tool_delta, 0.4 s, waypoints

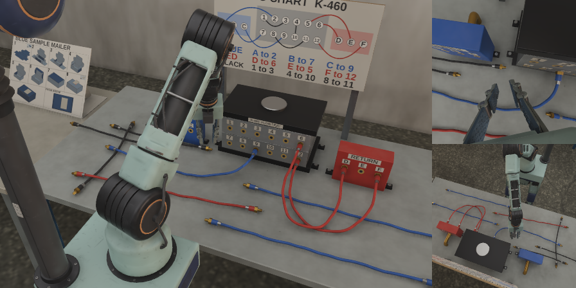R -28 822 1117, -1 97 25, 100 -1 6, 31. Base. Camera 1782, 0 61 80, 100 0 0

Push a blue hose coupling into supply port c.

R539338512514501449500 B500500500
